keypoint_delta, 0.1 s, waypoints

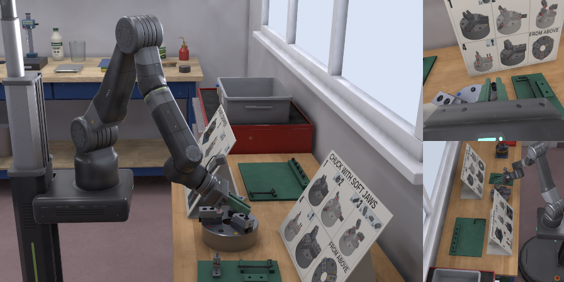R 105 675 1331, 83 55 -3, -3 0 -100, 12. Base. Camera 805, 0 33 94, 100 -1 0

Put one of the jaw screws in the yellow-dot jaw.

R501509499499502490500502513 B500500500
